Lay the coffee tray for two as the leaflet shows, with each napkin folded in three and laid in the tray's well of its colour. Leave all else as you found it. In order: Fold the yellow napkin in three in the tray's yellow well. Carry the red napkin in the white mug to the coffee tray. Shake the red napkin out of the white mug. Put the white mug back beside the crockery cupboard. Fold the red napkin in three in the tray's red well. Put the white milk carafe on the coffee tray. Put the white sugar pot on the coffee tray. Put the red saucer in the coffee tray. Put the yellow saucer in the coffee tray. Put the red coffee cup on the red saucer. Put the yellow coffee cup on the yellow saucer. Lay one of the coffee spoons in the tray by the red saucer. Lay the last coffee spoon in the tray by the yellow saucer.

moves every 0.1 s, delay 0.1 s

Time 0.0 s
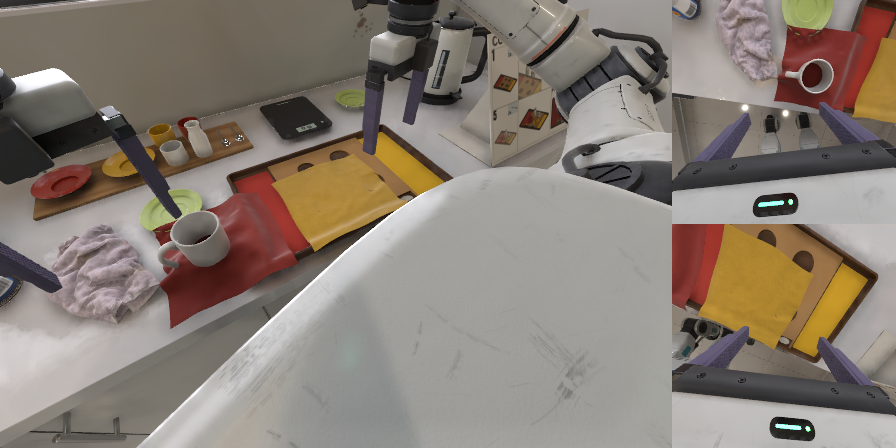C551 R528570371499600500567501574128e589535340 L435563300500600500566500575128e406507232 E451551

hold
E510497
E534491
E568483
E599475
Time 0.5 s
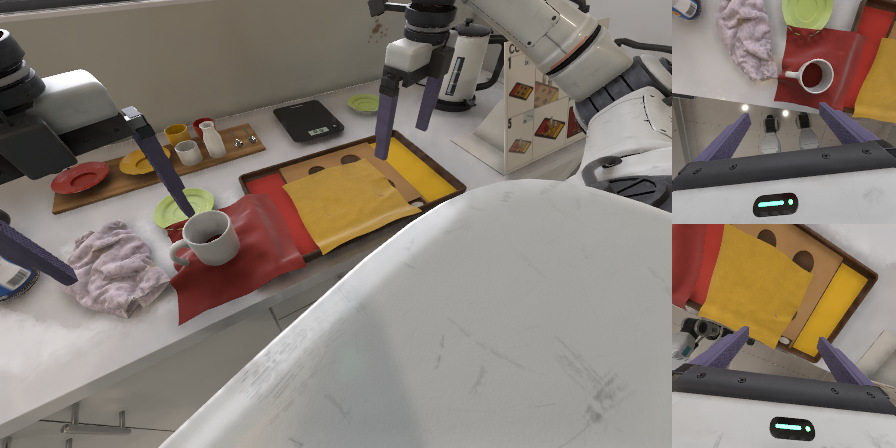C550 R535570370499600500570501571128e594535335 L438563303500600500570500572128e406507236 E458549

E619469
E623468
E610472
E581479
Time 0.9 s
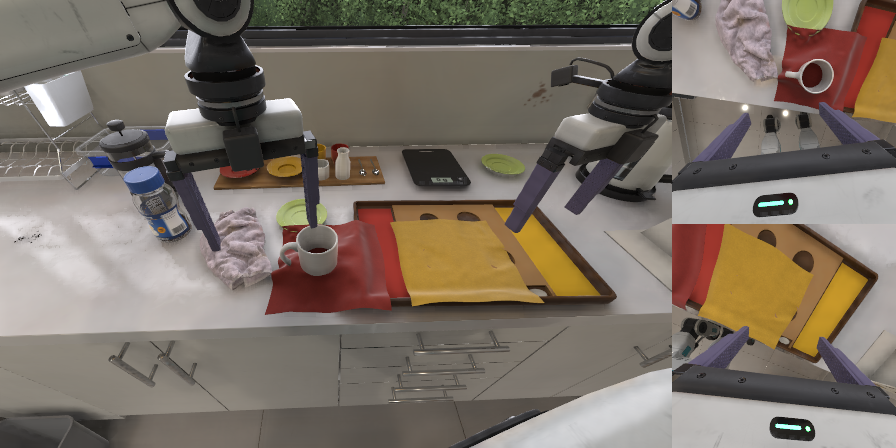C543 R589576337499600501594501533128e627541279 L473569320500600500594500533128e414513273 E488541

hold
hold
hold
hold
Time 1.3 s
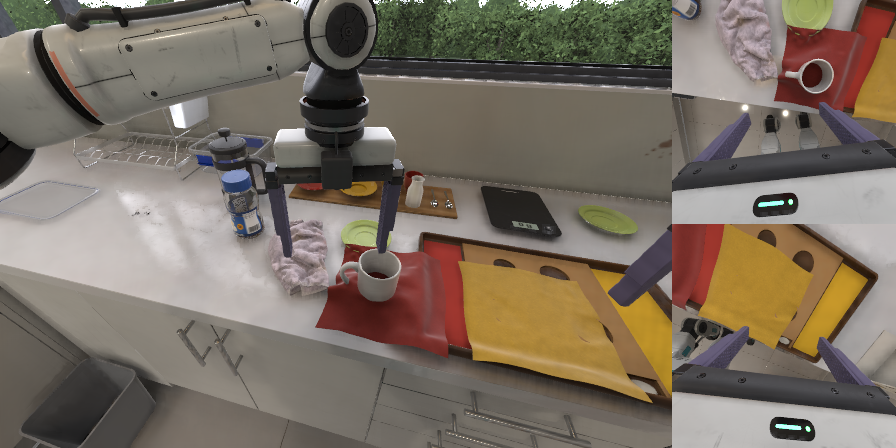C538 R617578310499600501600501506128e639543244 L501571324500600500600500507128e433515295 E497539

hold
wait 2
R495499501e500500502 L496500499
R488499501e500499505 L491500498
R479498502e499499510 L483501497
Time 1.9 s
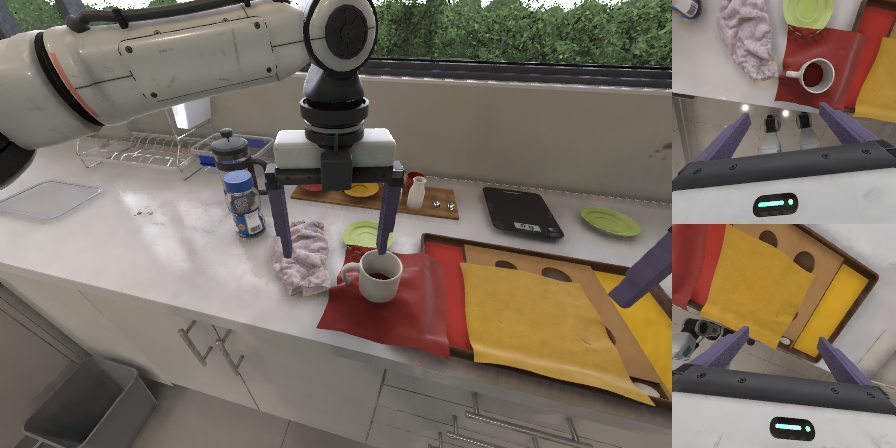C538 R615578309499600501600501506128e638543245 L500571324500600500600500506128e431515296 E497539

R471497503e497498514 L477500495e488501499
R465496504e496496518 L473500494e473501494
R463496505e495496521 L471500493
R462496504e493496524 L470500493
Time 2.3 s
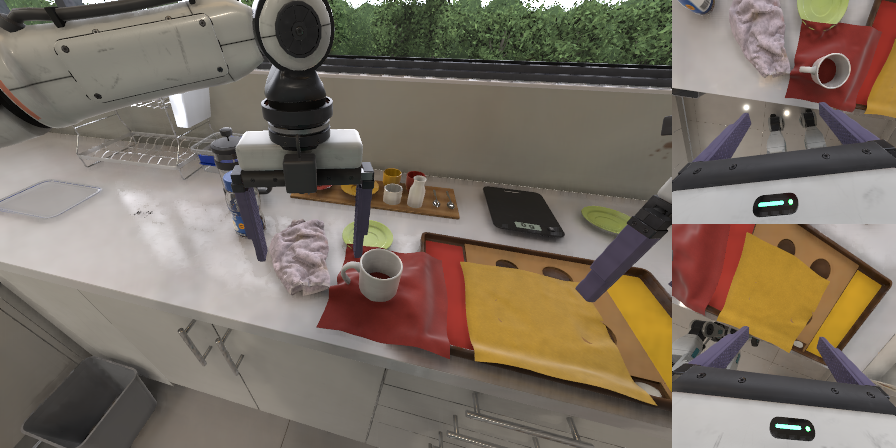C539 R600576310500600501600500506128e636541251 L488570320500600500600500507128e419515291 E497539

R462496504e492496525 L470501492
R462496505e490496526 L470500492
R461495505e488496528 L470500493
R461496504e487495528 L471501493
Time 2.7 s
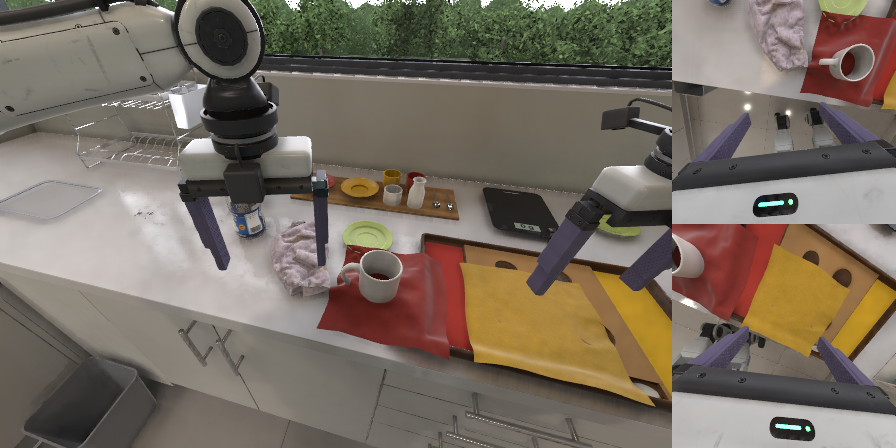C538 R584575313500600501600500506128e632540264 L476572318500600500600500506128e407517288 E497539

R462496504e486491525 L471501493e487503492
R463496504e485488524 L471499493
R463496504e484485523 L470500493
R462496505e482480522 L470501493
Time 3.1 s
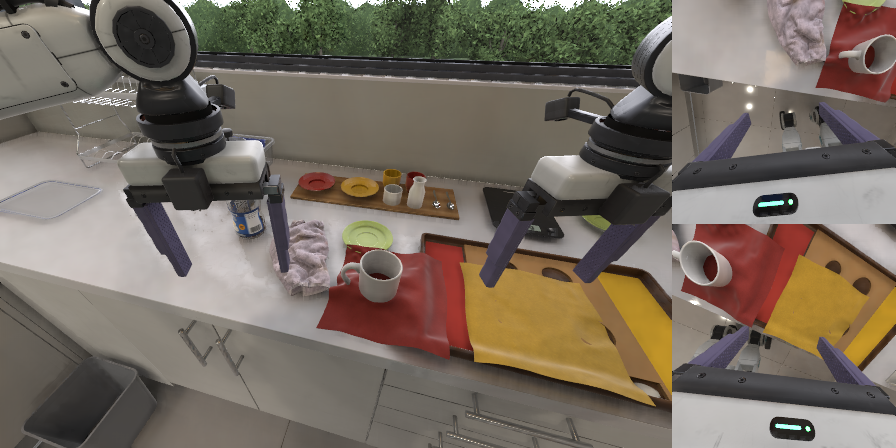C539 R567573311500600501600500505128e624535272 L462572313500600500600500505128e395518280 E497539

R462496505e481478520 L471501493
R463496504e481478518 L473500493
R466495503e481478516 L474499493
R475497503e485484511 L480500495
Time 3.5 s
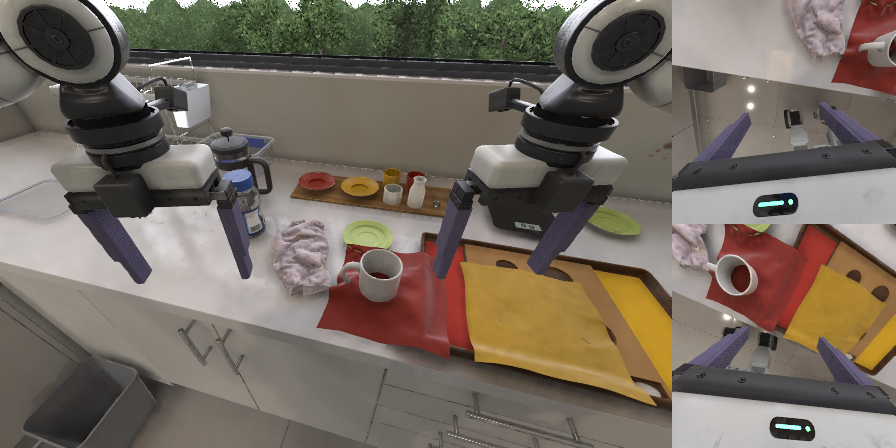C539 R551570315500600501600500506128e615524283 L450571310500600500600500507128e386520272 E497539

R484499502 L487500498
R493499501 L495500499
R498499500
R500500500
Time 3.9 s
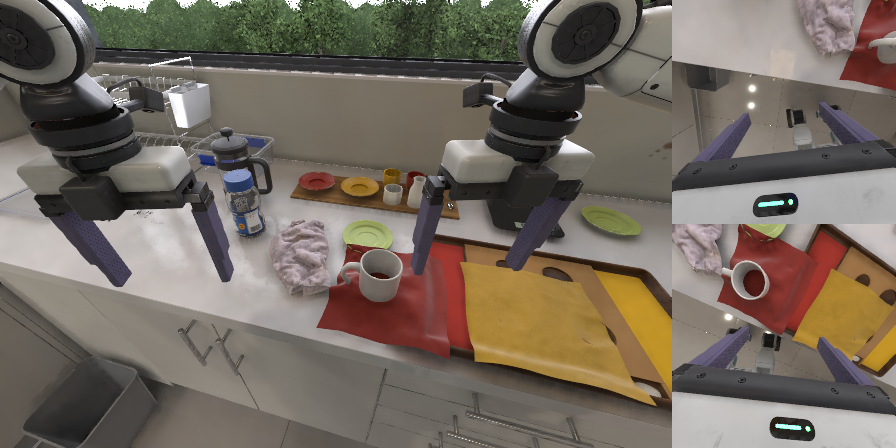C539 R546570315499600501600501506128e612522285 L446571309500600500600500507128e384521270 E497539

hold
hold
B500500497
B500500492
B500500485
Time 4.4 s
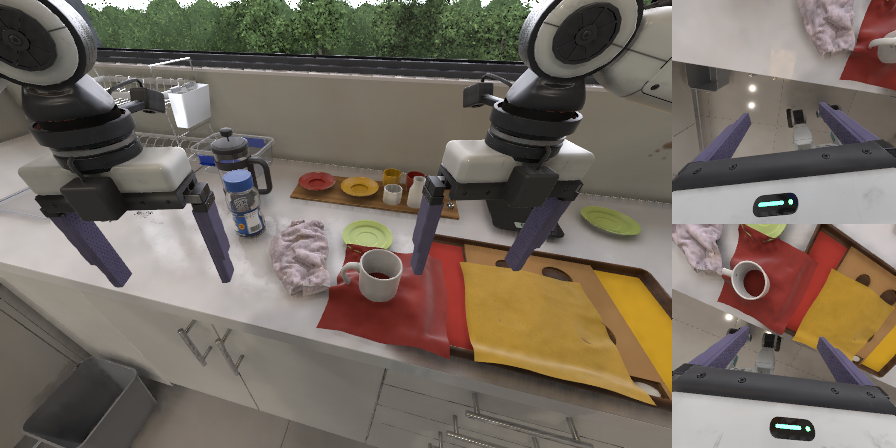C539 R547570315499600501600501506128e613522284 L447571309500600500600500506128e385521271 E497539

B500500479
B500500472
B500500466
R501500500 B500500460
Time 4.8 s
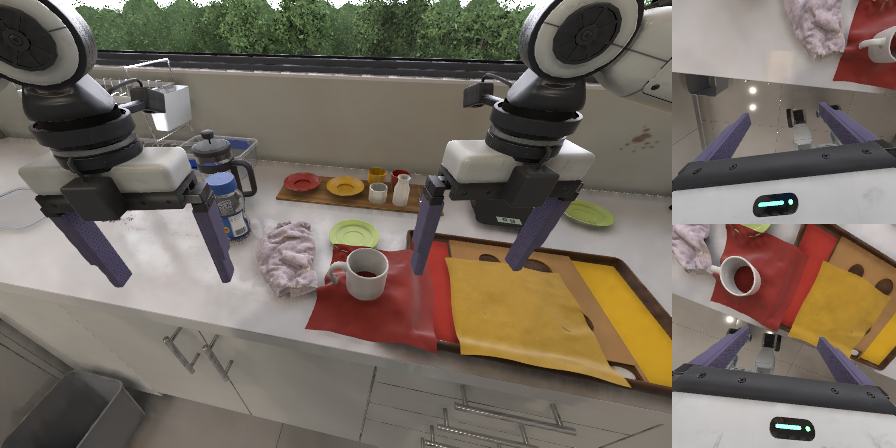C539 R549567312499600501600501504128e616520278 L449569308500600500600500504128e387518273 E497539

B500500455
L501500501500501500500 B500500450
B500500445
B500500440
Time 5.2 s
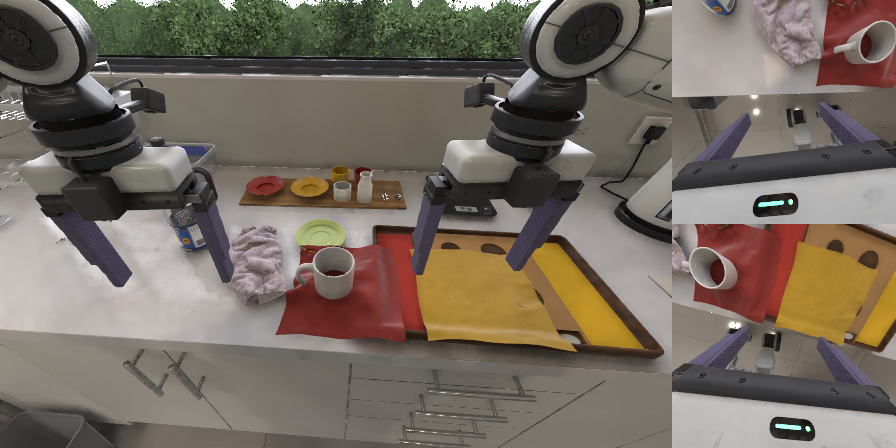C539 R550573317499600501600501501128e616526281 L449574316500600500600500501128e387524283 E497539

B500500436
B500500432
B500500428
R501500499 B500500425
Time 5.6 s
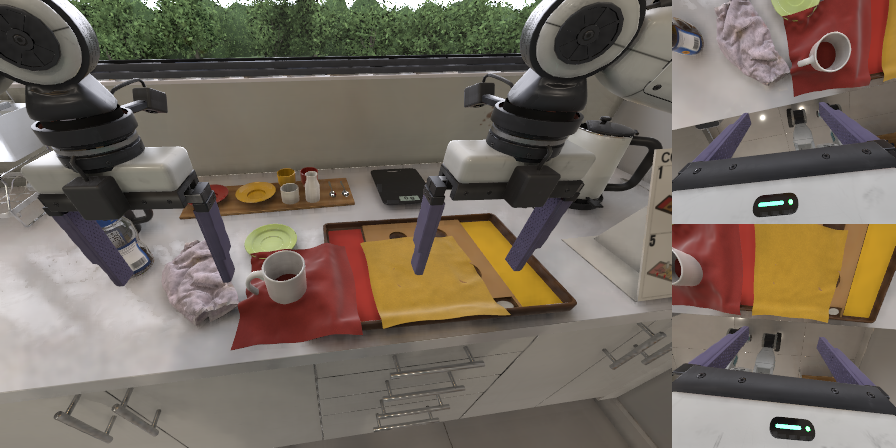C539 R551570311499600501600501500128e617523274 L450572312500600500600500500128e388521280 E497539

B500500422
B500500420
B500500418
B500500417
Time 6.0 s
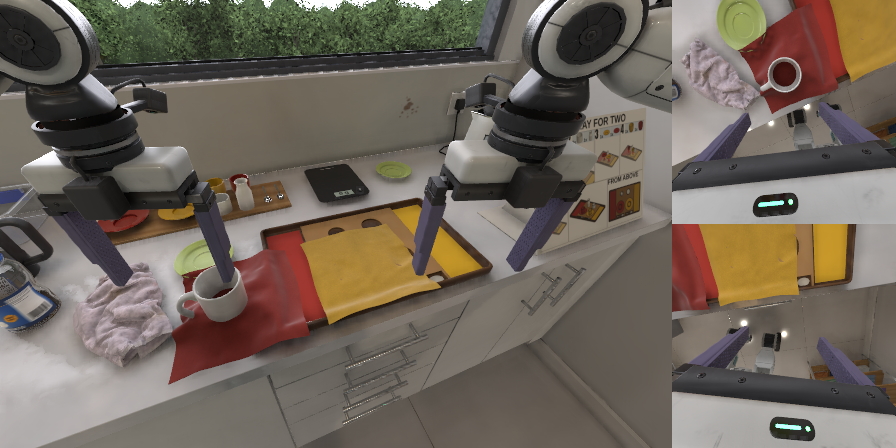C539 R552568316499600501600501499128e618520277 L452569318500600499600500498128e389519287 E497539

B500500417
B500500417
B500500417
B500500417
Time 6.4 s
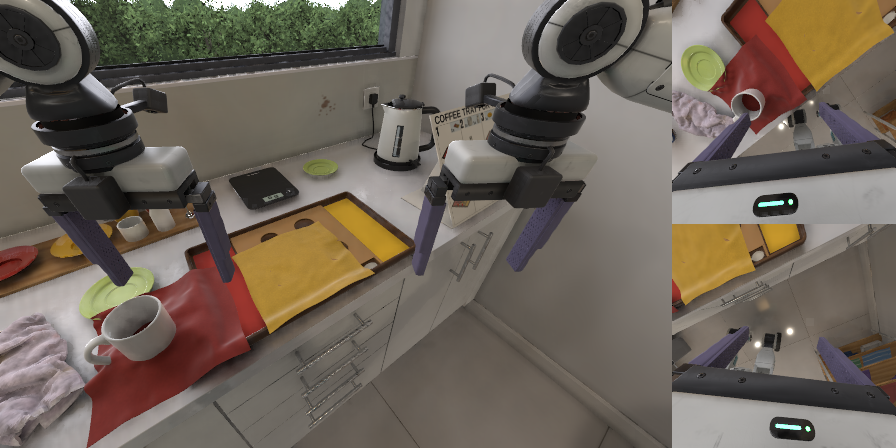C539 R552569310499600501600501499128e618522271 L452571312500600499600500498128e389520281 E497539

B500500418
B500500420
B500500423
B500500426
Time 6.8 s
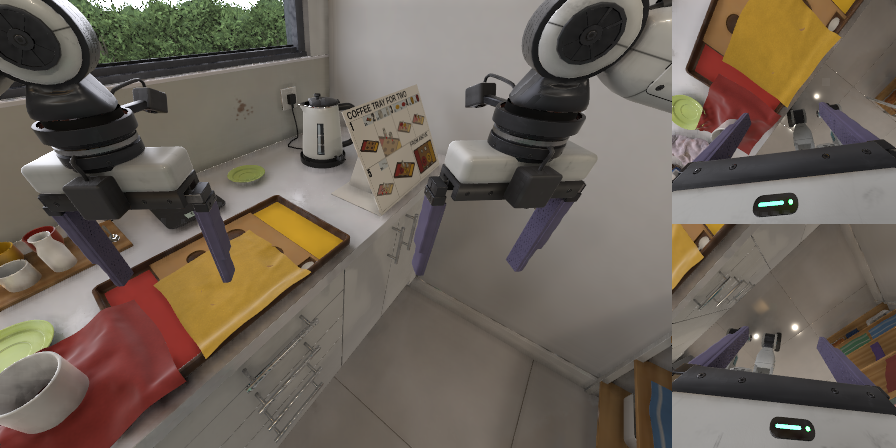C539 R550570309499600501600501500128e616523271 L450572310500600499600500499128e388521278 E497539

B500500429
B500500432
B500500436
B500500440
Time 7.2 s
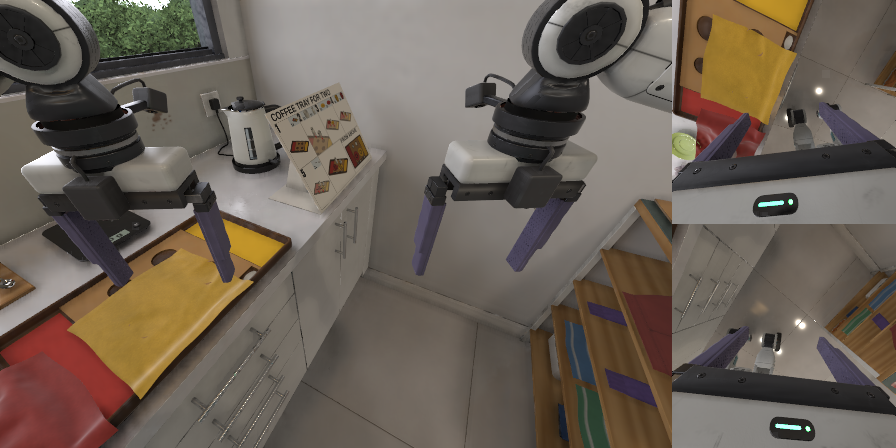C539 R555569312499600501600501501128e620521275 L454570312500600499600500500128e392520279 E497539

R499500500 B500500445
B500500450
B500500456
B500500462
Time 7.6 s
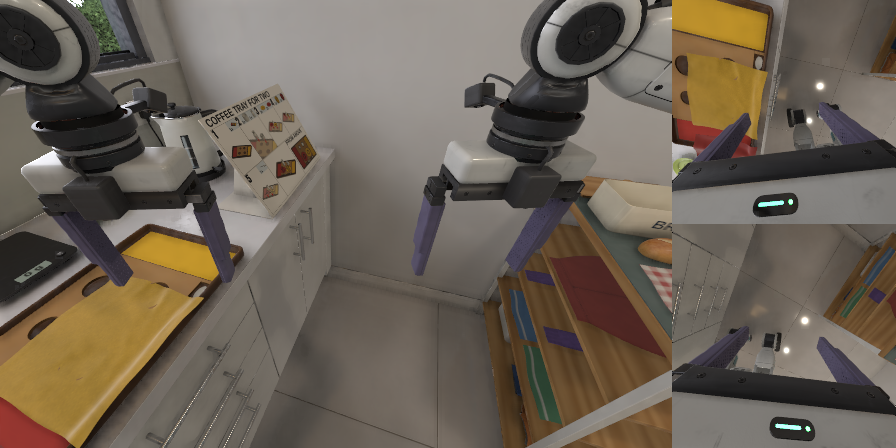C539 R549570308499600501600501502128e615523273 L449572306500600500600500502128e387521271 E497539

B500500467
L499500499 B500500473
B500500479
R499500501 B500500486
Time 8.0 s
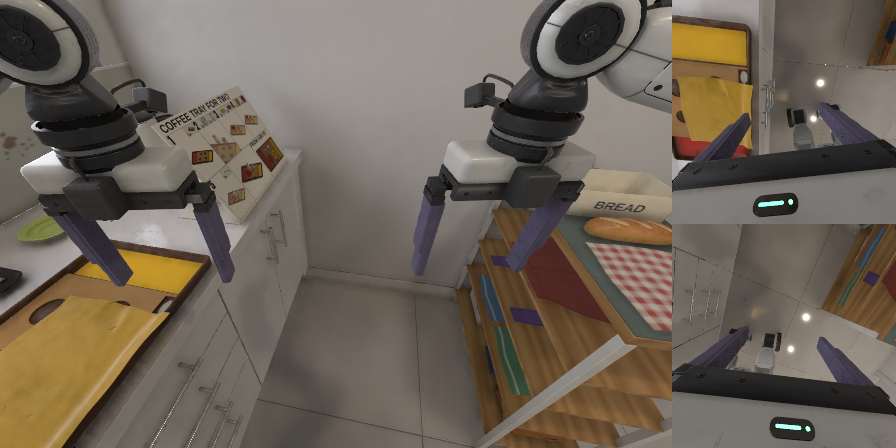C539 R549567313499600501600501504128e615520280 L448569309500600500600500504128e386518272 E497539

L499500500500499500500 B500500493
B504500498
B515500500
B531500500
